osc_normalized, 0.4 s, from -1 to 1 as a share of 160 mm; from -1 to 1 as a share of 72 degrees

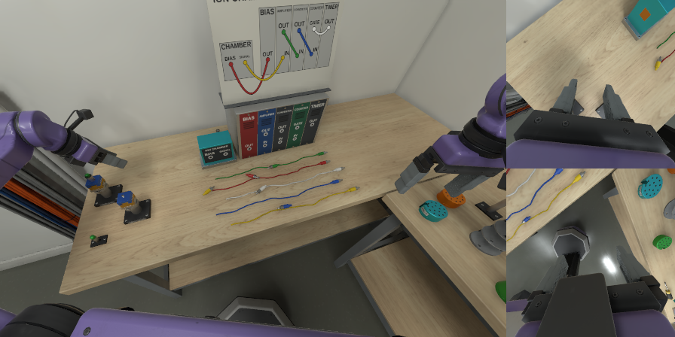R 383 -341 271, 0 0 -100, 0 -100 0, 94. L 503 479 150, 40 -23 -89, -47 -88 1, 49. Base. Camera 127 7 604, 64 5 -77, 8 -100 0

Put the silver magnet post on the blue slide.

[0.000, 0.000, 0.000, 0.000, 0.000, 0.000, -1.00, 0.058, 0.026, 0.005, -0.017, -0.033, -0.060, -0.05, 0.000, 0.000, 0.000]
